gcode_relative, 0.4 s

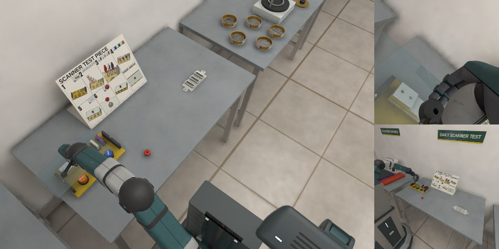R 33 -663 136, -1 0 -100, -6 -100 0, 29, tips 15 24 124, 21 67 125, 4 69 125. Base. Camera 194 10 1301, -45 -29 -85, -60 80 5

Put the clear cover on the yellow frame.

G91 G1 X-21.4 Y0.3 Z-6.6 A-0.3 B0.9 C-0.8 S14.2
